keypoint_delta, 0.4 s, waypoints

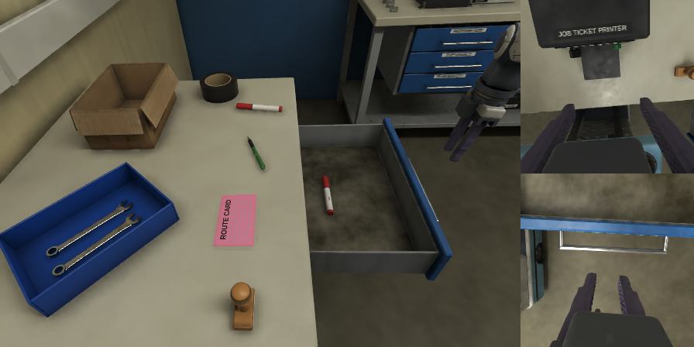R 424 477 542, -11 99 1, 8 0 100, 27. L -90 186 -58, 0 100 0, 4 0 100, 80. Camera 1348, -4 70 72, 100 5 0

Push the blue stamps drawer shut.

R507628507505501499501500499 L500500500
